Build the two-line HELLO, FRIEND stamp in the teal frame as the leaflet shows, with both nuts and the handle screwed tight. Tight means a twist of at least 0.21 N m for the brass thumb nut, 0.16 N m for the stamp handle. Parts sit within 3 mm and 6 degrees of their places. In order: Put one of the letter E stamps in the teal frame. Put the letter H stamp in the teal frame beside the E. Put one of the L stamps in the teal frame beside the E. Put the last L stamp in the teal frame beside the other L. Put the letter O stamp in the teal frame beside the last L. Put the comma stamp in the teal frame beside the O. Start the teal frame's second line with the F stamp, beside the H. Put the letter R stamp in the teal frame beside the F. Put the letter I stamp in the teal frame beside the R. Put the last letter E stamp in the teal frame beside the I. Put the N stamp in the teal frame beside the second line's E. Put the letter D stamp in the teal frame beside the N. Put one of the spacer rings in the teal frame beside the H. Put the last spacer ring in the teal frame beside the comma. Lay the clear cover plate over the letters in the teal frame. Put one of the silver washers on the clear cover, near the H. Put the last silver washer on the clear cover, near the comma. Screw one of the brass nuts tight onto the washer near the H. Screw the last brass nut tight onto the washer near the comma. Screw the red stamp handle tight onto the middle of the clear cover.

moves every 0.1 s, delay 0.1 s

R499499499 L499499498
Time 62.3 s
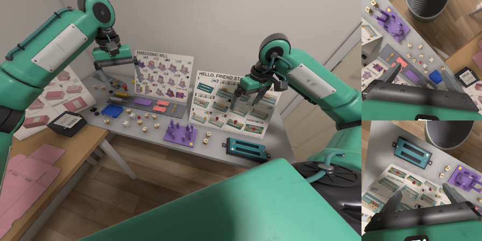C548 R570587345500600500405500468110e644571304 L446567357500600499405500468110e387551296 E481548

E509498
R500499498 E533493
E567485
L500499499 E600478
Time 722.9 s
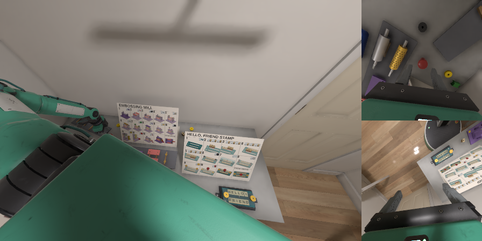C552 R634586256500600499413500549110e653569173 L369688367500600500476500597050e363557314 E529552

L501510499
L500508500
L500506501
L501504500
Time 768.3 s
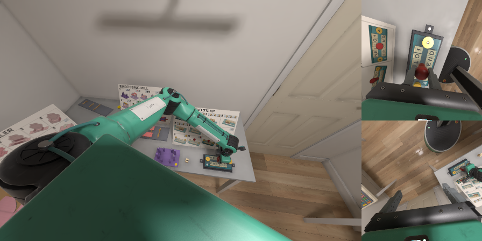C552 R634587256500600499413500549110e652569173 L563691318500600500488500401032e487592348 E529552

L498499498499500500515
L498499498499500500509
L499498500500498500500
L499498500500489500500
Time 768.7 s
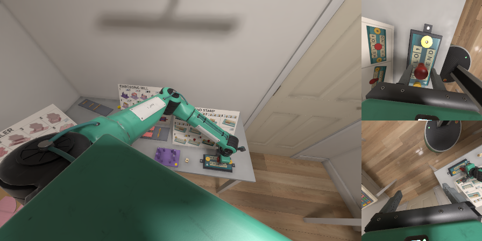C552 R634587256500600499413500549110e652569173 L563691317500600499487499401042e487593348 E529552

L500499500500478500500e500503499
L499500500500465500500
L499499500500455500500
L498499499500450500500
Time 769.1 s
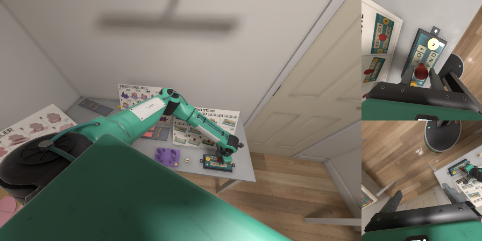C552 R634587256500600499413500549110e652569173 L563691317500600499517499401041e486594348 E529552

L499499499500449500500
L499500499501449500500e496512496
L499500500501450501500e496511496
L499500499500450500500e495513495
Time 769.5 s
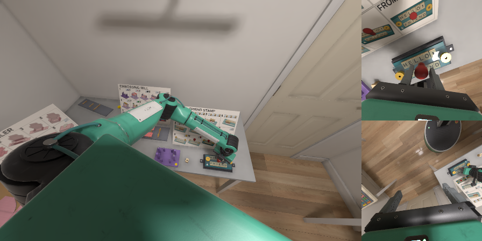C552 R634586256500600499413500549110e652569173 L563691317500600499579500439041e483599346 E529552

L499499500500449500500
L499499500500449500500
L499499500500449500500
L498500499501449500500
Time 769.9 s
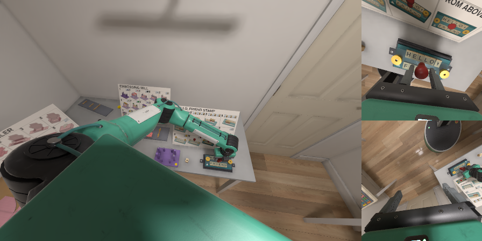C552 R634586256500600499413500549110e652569173 L564691317500600499600500509041e480605344 E529552

L498500499501450501500e496513493
L499499500500450501500e496513492
L499499500500449500500e495514491
L498499499500449500500
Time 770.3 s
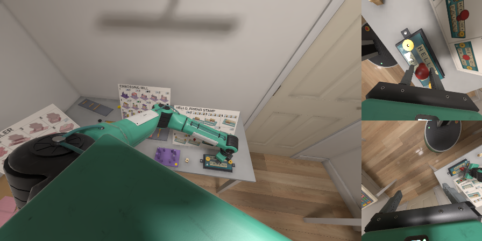C552 R634586256500600499413500549110e652569173 L564691317499600500567501574041e477611341 E529552

L499499499501450500500
L499499499501450500500
L499500499500449500500
L499500499500449500500e497515488
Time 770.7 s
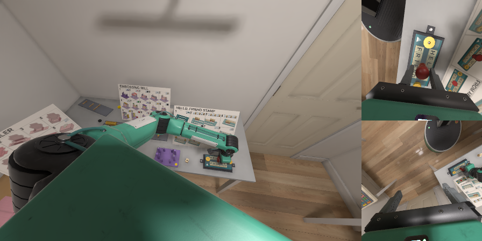C552 R634587256500600499413500549110e652569173 L564691317499600500499500600041e474619337 E529552

L499500499500449500500
L499499500500450500500
L499499500500450500500
L499499500501449501500
